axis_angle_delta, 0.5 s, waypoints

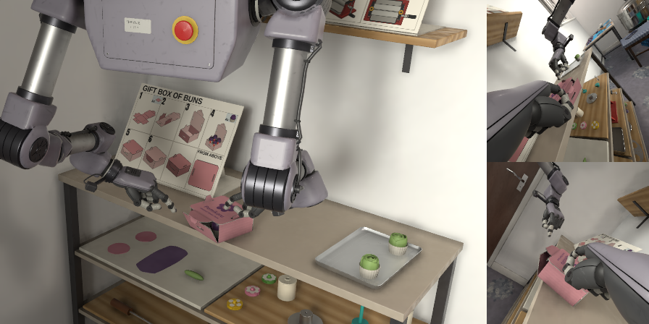R 283 -78 66, 16 36 -92, 38 84 39, 0, tips 32 78 94, 26 110 121, 5 40 64, -11 38 58, -27 36 55. L 256 173 59, 20 -26 -94, -20 93 -30, 0, tips 33 -78 95, 26 -110 121, 5 -40 63, -11 -38 58, -27 -36 55. Base. Camera -1046 -421 764, 90 24 -36, 28 -96 4

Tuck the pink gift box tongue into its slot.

right position: 0.9 1.3 -1.0; rotation: 0.20 -0.14 0.97 4.1; thumb: 0.0 0.0 0.0; index: 0.0 0.0 0.0; middle: 0.0 0.0 0.0; ring: 0.0 0.0 0.0; little: 0.0 0.0 0.0
left position: 2.3 -1.0 -4.6; rotation: 0.26 -0.55 0.80 11.8; thumb: 0.0 0.0 0.1; index: 0.0 0.0 0.0; middle: 0.0 0.0 0.0; ring: 0.0 0.0 0.0; little: 0.0 0.0 0.0
base: 0.0 0.0 0.0
